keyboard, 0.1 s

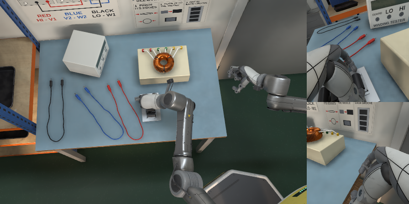R 333 1297 501, -55 82 -14, -24 0 97, 28, tips 15 20 122, 16 81 124, 7 47 80, -11 44 71. L -53 1368 450, -3 94 34, 100 0 9, 27, tips 15 -21 122, 17 -81 123, 7 -47 80, -11 -44 71. Base. Camera 1382, -2 95 30, 100 2 0

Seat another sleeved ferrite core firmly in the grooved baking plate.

R> x1 L> d1 r1 thumb 0 1 0
